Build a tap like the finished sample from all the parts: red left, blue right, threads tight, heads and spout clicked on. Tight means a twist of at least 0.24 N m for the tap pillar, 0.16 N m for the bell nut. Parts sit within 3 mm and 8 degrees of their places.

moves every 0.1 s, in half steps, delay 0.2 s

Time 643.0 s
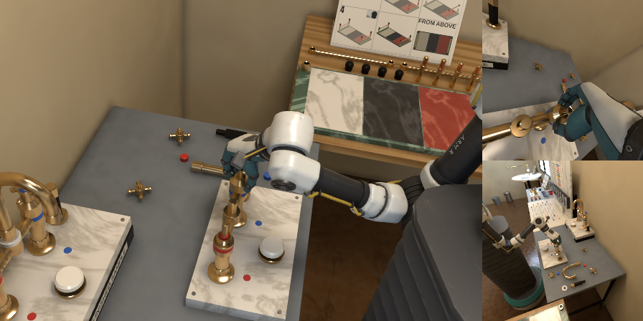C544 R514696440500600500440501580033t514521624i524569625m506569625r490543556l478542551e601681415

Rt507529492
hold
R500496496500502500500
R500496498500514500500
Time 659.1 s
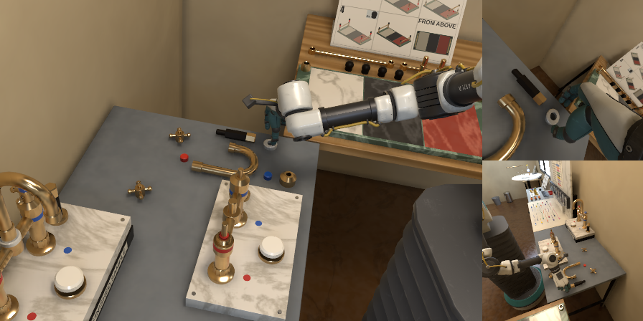C544 R537724514500600500492500600047t515516624i523578625m506578625r490541566l479539559e618656473

R500526500502500500500t500498500m500501500
R500520500
R498512498
hold
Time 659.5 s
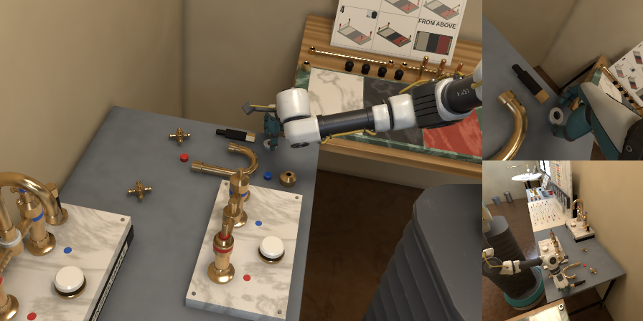C544 R537729514500600501492500600046t515516625i523577625m506578626r490540566l479540560e617660469

R500500498
hold
hold
hold
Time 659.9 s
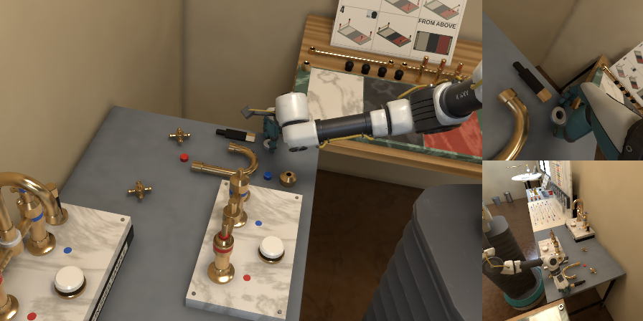C544 R537731514500600501492499600047t515516624i523578625m506578625r490540566l479540560e616661468

hold
hold
hold
R502498498
hold
hold
R500498498
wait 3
Rt500505500i500495500m500495500
hold
Ri500495500m500495500
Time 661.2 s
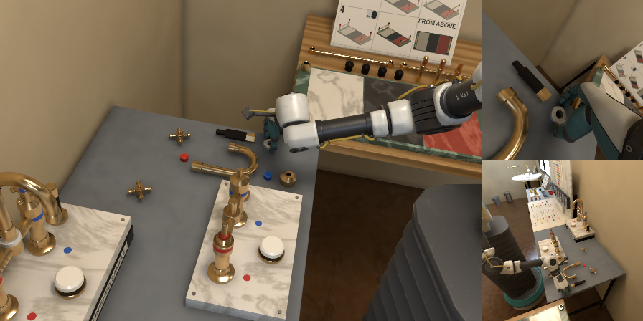C544 R538731514500600501492499600047t515516624i523578625m506578625r490540566l479540560e616662468

Rt500504500i500495500m500495500
Rt500504500i500495500m500495500
Rt500504500i500495500m500495500
Rt500501500i500499500m500495500
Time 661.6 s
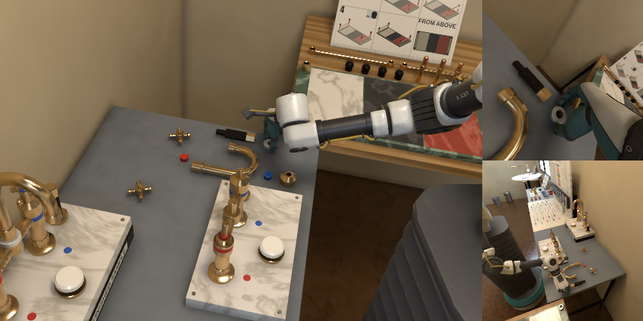C544 R538731514500600501492499600037t515520624i523572625m506572625r490540566l479540560e616662468

Rt500499500m500495500
Rt500504499i500497499m500499499
Rt500510498i500495499m500498498r500500498l500500498
Rt500509499i500496500m500499499r500500497
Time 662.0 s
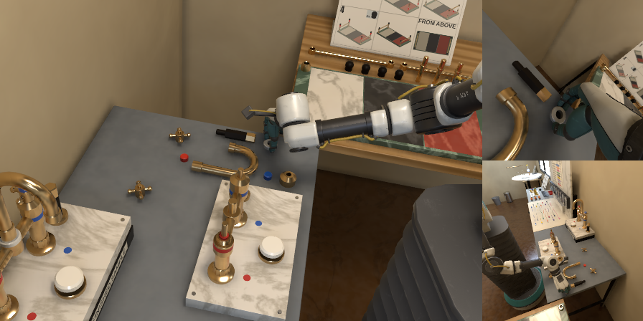C544 R538731514500600501492499600033t515520625i523569626m506567626r490540566l479540560e616662468

Rt500507499l501500497
Rt501507499i499496499m500497499r500500497
Rt501508499r500500497l501501498
R500494498i499495499l500500498
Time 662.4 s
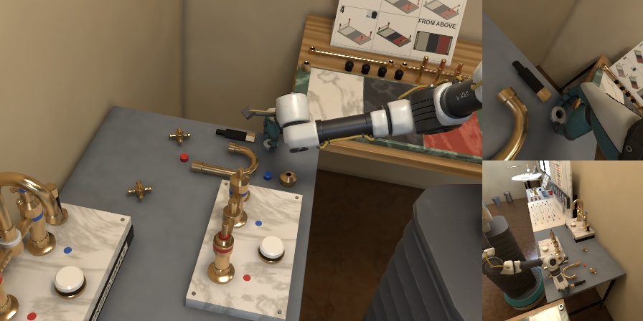C544 R538731514500600501492499600031t515522624i524569626m506568625r490540563l479540558e616662468

R500492498r500500497l500500498
R500488498l500500498
R502486498t502508498r500501497l500501498
R500484498
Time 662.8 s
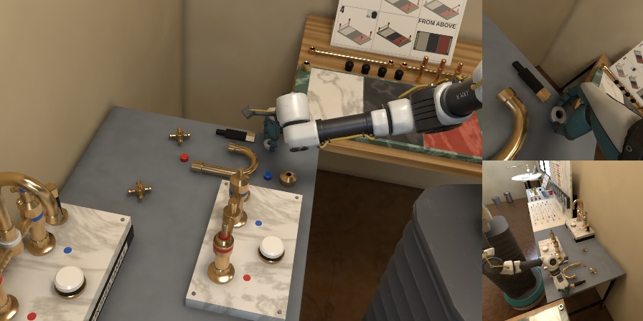C544 R538731514500600501492499600031t515522624i524569626m506568625r490540560l479540555e616661468

R498486498r500501498l500501498
R498486498
R498488498t500507499i500495499m500497500r500501499l500501498
Rt499505500i500497499m500497500
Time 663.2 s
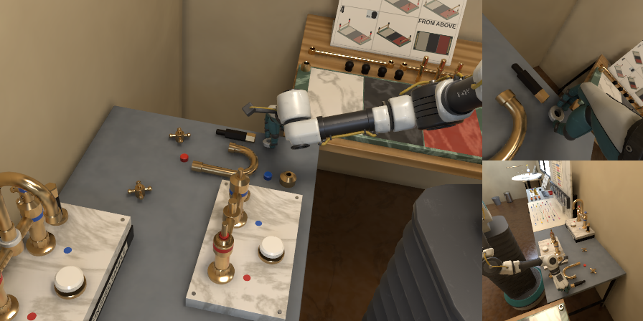C544 R538729514500600501492499600024t516527623i523566625m506566624r490541558l478541552e617660469

R500494498t498498501i501497500m500498501r500499509l501498508
Rt499499502m500497501
Rt499500501i500498501m500497501
Rt500503501i500497501m500496501
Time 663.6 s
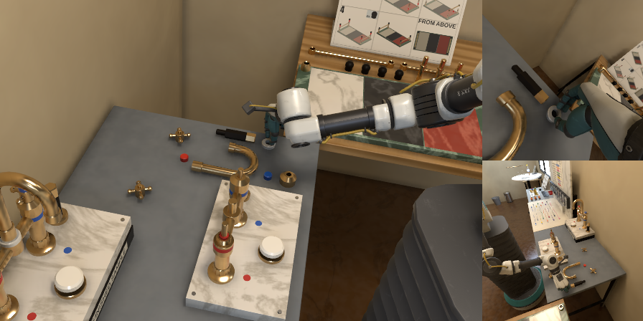C544 R538728514500600501492499600016t516531623i523562624m506563624r490541558l479541552e617659470

Rt500505500i500496500m500495500
Rt500505500i500494500m500494500
Rt500505500i500494500m500494500
Rt500505500i500495500m500494500
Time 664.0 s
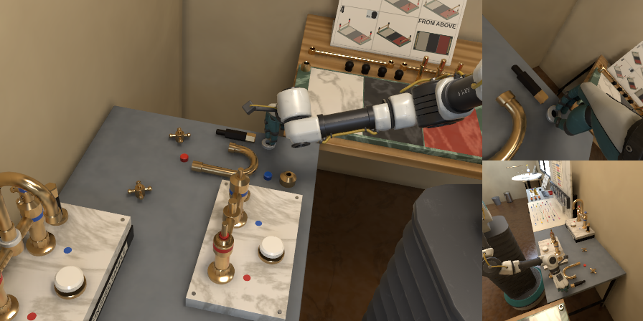C544 R538727514500600501492499600010t515533624i524558626m506558626r490540566l479539560e617659470

Rt500504500i500495500
Rt500505500
R500494498t500489500i500516501m500515500
R500490498t500479500i500522500m500521500
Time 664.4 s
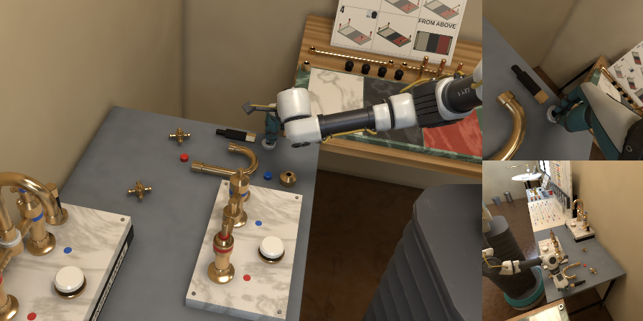C544 R538727514500600501492499600000t515538624i524552626m506551626r490540566l479539560e617659470

R500484500498500500500t500480500i500520500m500518499
R498480498i500512499m500512500
R498482498m500506500
hold
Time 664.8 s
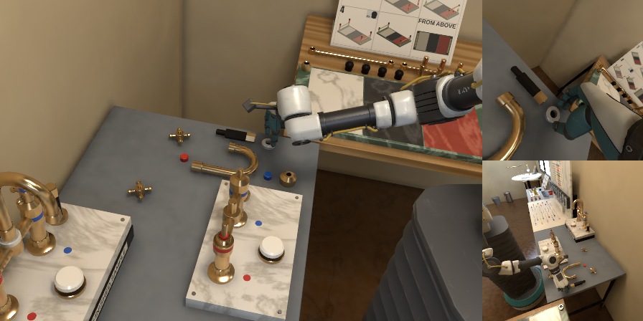C544 R538726514500600500492500600036t515521625i524572626m506570625r490540566l479539560e617658471

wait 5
R498496498
hold
hold
hold
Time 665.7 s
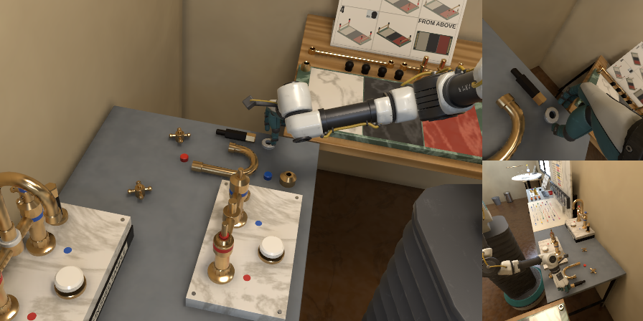C544 R537724514500600500492500600042t515518625i524575626m506575625r490540566l479539560e618657473

Rt500499500i499502500m500499500
Rt500493501i498509501m499490495
Rt500482501i496520501m499477480
Rt500474499i495525499m499471461
Rt500476498i494521497m500479456
Ri496511497m500492471
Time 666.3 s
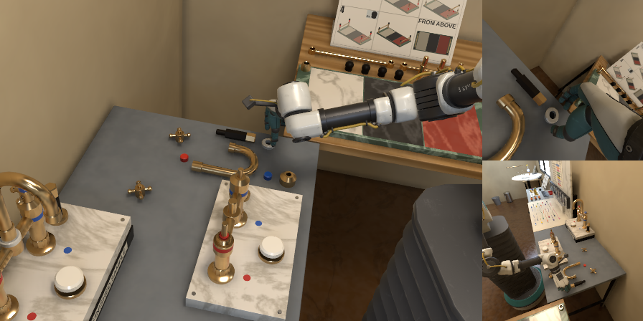C544 R537724514500600500492500600045t515515625i523581627m506569623r490540566l479539560e618657473

Ri496504498m501498490
Ri498502499m501500496
hold
hold
